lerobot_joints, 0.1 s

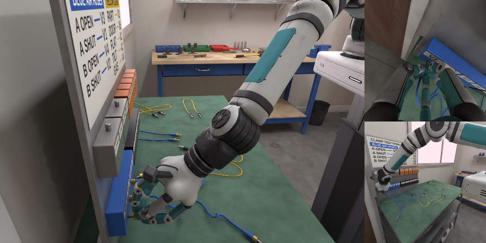R joints -40 68 65 111 -25 23, 741 442 137, 68 6 -73, -15 -97 -21, 10, tips 0 -12 146, 12 -4 147, 7 10 147, -7 13 148, -13 -7 148. Torso joints 850. Base. Camera 662 797 520, 0 -90 -45, -100 -1 1
{"j1.pos": -39.9, "j2.pos": 68.1, "j3.pos": 65.2, "j4.pos": 110.6, "j5.pos": -24.9, "j6.pos": 23.2, "grip.pos": 6, "thumb_x.pos": 0.0, "thumb_y.pos": -12.3, "thumb_z.pos": 146.4, "index_x.pos": 12.4, "index_y.pos": -3.8, "index_z.pos": 146.6, "middle_x.pos": 7.3, "middle_y.pos": 9.9, "middle_z.pos": 146.9, "ring_x.pos": -7.0, "ring_y.pos": 12.5, "ring_z.pos": 147.5, "little_x.pos": -13.2, "little_y.pos": -6.7, "little_z.pos": 147.8, "t1.pos": 849.5, "forward.pos": 0.0, "left.pos": 0.0, "turn_left.pos": 0.0}

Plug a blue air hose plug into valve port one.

{"j1.pos": -40.3, "j2.pos": 67.4, "j3.pos": 66.6, "j4.pos": 109.0, "j5.pos": -24.9, "j6.pos": 25.1, "grip.pos": 8, "thumb_x.pos": 0.0, "thumb_y.pos": -11.8, "thumb_z.pos": 146.2, "index_x.pos": 11.2, "index_y.pos": -3.4, "index_z.pos": 146.1, "middle_x.pos": 7.0, "middle_y.pos": 9.6, "middle_z.pos": 146.8, "ring_x.pos": -9.6, "ring_y.pos": -15.0, "ring_z.pos": 133.6, "little_x.pos": 3.5, "little_y.pos": 16.8, "little_z.pos": 132.8, "t1.pos": 849.5, "forward.pos": 0.0, "left.pos": 0.0, "turn_left.pos": 0.0}
